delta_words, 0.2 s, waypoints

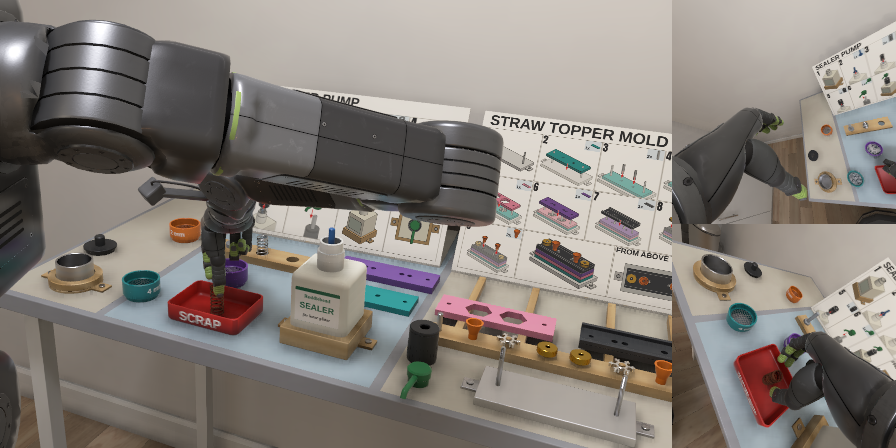R -154 455 925, 0 100 0, -24 0 97, 40, tips 15 19 125, 24 74 125, 7 74 126, -10 40 66, -21 39 60. L -312 45 1027, 0 100 0, -2 -1 -100, 96, tips 15 12 123, 21 -106 124, 4 -106 125, -13 -107 122, -28 -104 102. Camera 516, 2 36 93, 100 -5 0

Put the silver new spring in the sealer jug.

R right 1 up 26 away 10 ccw 1 open 1t500500500i500500500m500500500r500500499l500500500 L right 0 tipaway 0
